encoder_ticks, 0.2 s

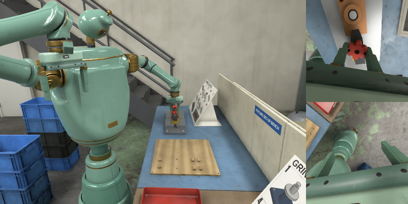R joints 141 65 -106 123 -106 128 -168, 328 -292 450, 0 0 -100, 0 -100 0, 110. L joints 97 124 -125 114 94 -72 119, 137 563 95, -1 0 -100, 97 23 -1, 40. Torso joints 404. Base. Camera 925 -584 588, -63 73 -28, 76 64 -4
3650,2793,846,3444,847,3509,136,110,3150,3456,623,3348,3112,1227,3398,40,404,0,0,2048

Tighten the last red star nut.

3645,2795,845,3447,847,3503,140,110,3173,3463,608,3343,3107,1221,3085,30,407,0,0,2048
